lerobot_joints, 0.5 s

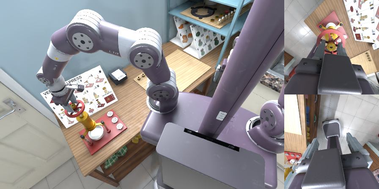R joints -24 19 27 108 0 26 24, 370 -49 311, 0 0 -100, 0 -100 0, 94. L joints 110 16 38 78 0 42 -2, -92 604 366, -3 10 -99, 95 32 0, 41. Torso joints 905. Base. Camera -276 54 948, 50 35 -79, 43 -90 -12
{"right_j1.pos": -24.0, "right_j2.pos": 19.3, "right_j3.pos": 26.7, "right_j4.pos": 108.4, "right_j5.pos": 0.0, "right_j6.pos": 25.7, "right_j7.pos": 23.9, "right_grip.pos": 100, "left_j1.pos": 110.3, "left_j2.pos": 16.1, "left_j3.pos": 38.3, "left_j4.pos": 77.6, "left_j5.pos": 0.3, "left_j6.pos": 42.1, "left_j7.pos": -2.0, "left_grip.pos": 43, "t1.pos": 905.3, "forward.pos": 0.0, "left.pos": 0.0, "turn_left.pos": 0.0}

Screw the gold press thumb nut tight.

{"right_j1.pos": -23.9, "right_j2.pos": 19.2, "right_j3.pos": 26.7, "right_j4.pos": 108.4, "right_j5.pos": 0.0, "right_j6.pos": 25.7, "right_j7.pos": 23.9, "right_grip.pos": 100, "left_j1.pos": 110.4, "left_j2.pos": 21.8, "left_j3.pos": 34.6, "left_j4.pos": 73.1, "left_j5.pos": 0.4, "left_j6.pos": 51.1, "left_j7.pos": 33.3, "left_grip.pos": 43, "t1.pos": 905.3, "forward.pos": 0.0, "left.pos": 0.0, "turn_left.pos": 0.0}
